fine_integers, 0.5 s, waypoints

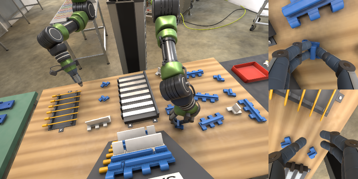R 457 -183 122, -6 -7 -100, -68 -73 9, 27, tips 0 -22 145, 12 21 146, -12 21 146. L 588 340 31, -1 -9 -100, 7 99 -9, 8, tips 0 13 146, 12 -12 148, -12 -12 148. Base. Camera 856 229 576, -62 -17 -77, -15 98 -10
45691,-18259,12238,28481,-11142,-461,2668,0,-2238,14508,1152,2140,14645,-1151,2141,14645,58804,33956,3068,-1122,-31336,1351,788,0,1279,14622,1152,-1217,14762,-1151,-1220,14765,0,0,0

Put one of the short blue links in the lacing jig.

45782,-18206,12224,28474,-11139,-462,2647,0,-2244,14504,1152,2078,14583,-1152,2078,14583,57979,32903,6491,-2209,-31224,1357,0,0,211,14144,1151,-343,14312,-1151,-345,14320,1,1,0
